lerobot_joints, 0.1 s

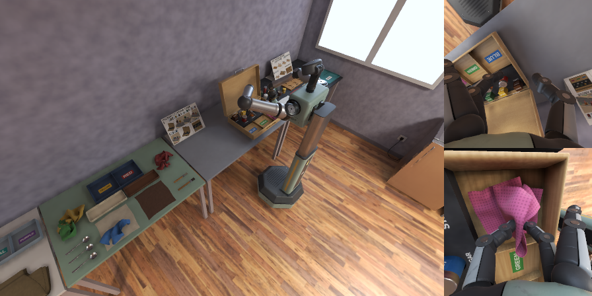R joints 83 31 -124 75 -69 11 -45, 483 -300 86, -29 -10 -95, -96 1 29, 0, tips 0 -10 146, 23 87 142, 0 6 148, -23 87 141. L joints 122 52 -122 122 -70 10 33, 468 257 342, 7 -5 -100, 56 83 0, 49, tips 0 34 145, 23 -102 129, 0 -33 147, -23 -103 129. Torso joints 893. Base. Camera -495 1417 1618, 48 -44 -76, -68 -73 -1
{"right_j1.pos": 83.2, "right_j2.pos": 30.9, "right_j3.pos": -123.8, "right_j4.pos": 75.0, "right_j5.pos": -68.7, "right_j6.pos": 11.4, "right_j7.pos": -45.4, "right_grip.pos": 0, "right_thumb_x.pos": 0.0, "right_thumb_y.pos": -10.0, "right_thumb_z.pos": 146.0, "right_index_x.pos": 23.0, "right_index_y.pos": 86.7, "right_index_z.pos": 141.5, "right_middle_x.pos": 0.0, "right_middle_y.pos": 6.0, "right_middle_z.pos": 148.0, "right_ring_x.pos": -23.0, "right_ring_y.pos": 86.9, "right_ring_z.pos": 141.4, "left_j1.pos": 122.1, "left_j2.pos": 52.4, "left_j3.pos": -122.5, "left_j4.pos": 122.5, "left_j5.pos": -70.4, "left_j6.pos": 9.8, "left_j7.pos": 32.9, "left_grip.pos": 39, "left_thumb_x.pos": 0.0, "left_thumb_y.pos": 34.0, "left_thumb_z.pos": 145.1, "left_index_x.pos": 23.0, "left_index_y.pos": -102.4, "left_index_z.pos": 129.4, "left_middle_x.pos": 0.0, "left_middle_y.pos": -32.7, "left_middle_z.pos": 146.7, "left_ring_x.pos": -23.0, "left_ring_y.pos": -102.7, "left_ring_z.pos": 128.8, "t1.pos": 892.6, "forward.pos": 0.0, "left.pos": 0.0, "turn_left.pos": 0.0}

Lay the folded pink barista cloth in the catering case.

{"right_j1.pos": 81.9, "right_j2.pos": 28.3, "right_j3.pos": -124.4, "right_j4.pos": 69.3, "right_j5.pos": -68.7, "right_j6.pos": 14.0, "right_j7.pos": -48.0, "right_grip.pos": 0, "right_thumb_x.pos": 0.0, "right_thumb_y.pos": 14.3, "right_thumb_z.pos": 133.3, "right_index_x.pos": 23.0, "right_index_y.pos": 88.8, "right_index_z.pos": 140.1, "right_middle_x.pos": 0.0, "right_middle_y.pos": -28.7, "right_middle_z.pos": 125.3, "right_ring_x.pos": -23.0, "right_ring_y.pos": 88.3, "right_ring_z.pos": 140.8, "left_j1.pos": 122.1, "left_j2.pos": 52.5, "left_j3.pos": -122.5, "left_j4.pos": 122.5, "left_j5.pos": -70.4, "left_j6.pos": 9.8, "left_j7.pos": 32.9, "left_grip.pos": 39, "left_thumb_x.pos": 0.0, "left_thumb_y.pos": 34.3, "left_thumb_z.pos": 145.1, "left_index_x.pos": 23.0, "left_index_y.pos": -102.4, "left_index_z.pos": 129.5, "left_middle_x.pos": 0.0, "left_middle_y.pos": -32.3, "left_middle_z.pos": 146.8, "left_ring_x.pos": -23.0, "left_ring_y.pos": -102.7, "left_ring_z.pos": 128.7, "t1.pos": 892.6, "forward.pos": 0.0, "left.pos": 0.2, "turn_left.pos": 0.0}
